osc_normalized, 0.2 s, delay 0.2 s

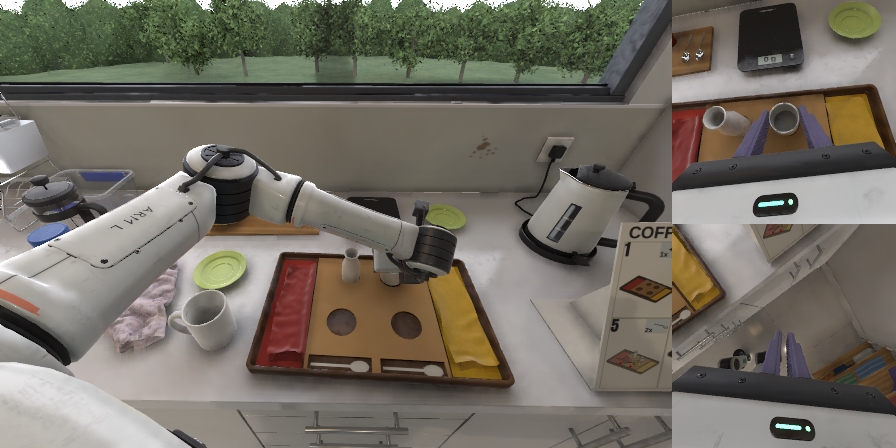R 326 -302 148, 14 -5 -99, -31 -95 0, 10. L 589 101 54, 55 26 -79, 43 -90 0, 53. Base. Head 26 39. Camera 147 37 526, 70 34 -63, 44 -90 0

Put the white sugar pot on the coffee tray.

[0.000, 0.000, 0.000, 0.000, 0.000, 0.000, 0.84, 0.001, 0.000, -0.012, 0.000, 0.000, 0.000, 0.26, 0.000, 0.000, 0.000, 0.000, 0.000]
